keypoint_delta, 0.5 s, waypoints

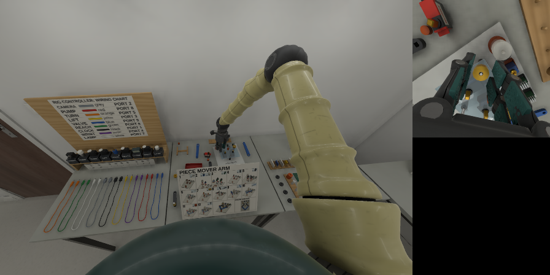R 108 781 678, 1 100 0, 63 -1 77, 31. Base. Head -5 45. Camera 853, 0 71 71, 100 0 0

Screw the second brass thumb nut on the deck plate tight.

R501501500508499510489499489
